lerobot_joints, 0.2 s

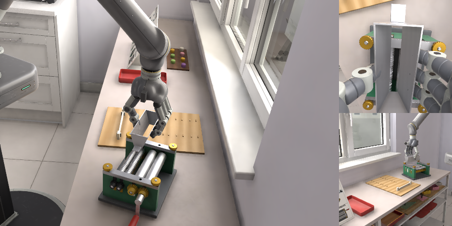R joints -28 30 -5 105 -10 53 -4, 547 220 214, 0 0 -100, 98 19 0, 43, tips 0 -35 176, 30 32 178, 0 32 178, -30 32 178. Torso joints 780. Base. Camera 960 -598 858, -32 78 -54, 89 44 10
{"j1.pos": -28.1, "j2.pos": 30.1, "j3.pos": -4.8, "j4.pos": 104.9, "j5.pos": -10.3, "j6.pos": 52.6, "j7.pos": -3.5, "grip.pos": 28, "thumb_x.pos": 0.0, "thumb_y.pos": -34.5, "thumb_z.pos": 175.6, "index_x.pos": 30.3, "index_y.pos": 32.2, "index_z.pos": 177.7, "middle_x.pos": 0.0, "middle_y.pos": 32.1, "middle_z.pos": 177.8, "ring_x.pos": -30.3, "ring_y.pos": 32.1, "ring_z.pos": 177.8, "t1.pos": 780.0, "forward.pos": 0.0, "left.pos": 0.0, "turn_left.pos": 0.0}

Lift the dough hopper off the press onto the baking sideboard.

{"j1.pos": -32.6, "j2.pos": 28.5, "j3.pos": -4.0, "j4.pos": 107.5, "j5.pos": -10.6, "j6.pos": 51.4, "j7.pos": 1.2, "grip.pos": 19, "thumb_x.pos": 0.0, "thumb_y.pos": -21.0, "thumb_z.pos": 172.1, "index_x.pos": 30.3, "index_y.pos": 24.7, "index_z.pos": 175.9, "middle_x.pos": 0.0, "middle_y.pos": 23.6, "middle_z.pos": 175.9, "ring_x.pos": -30.3, "ring_y.pos": 23.7, "ring_z.pos": 175.9, "t1.pos": 780.0, "forward.pos": 0.2, "left.pos": 0.0, "turn_left.pos": 0.0}
